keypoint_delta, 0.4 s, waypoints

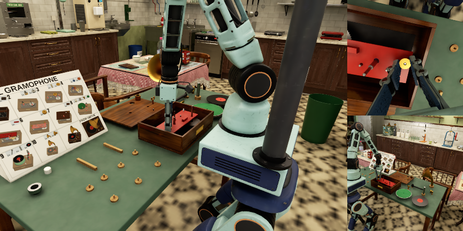R -8 439 846, 0 100 -1, -9 -1 -100, 23. Base. Camera 530, 1 42 91, 100 -3 0

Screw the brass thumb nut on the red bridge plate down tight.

R500500500510500472491500528 B500500500
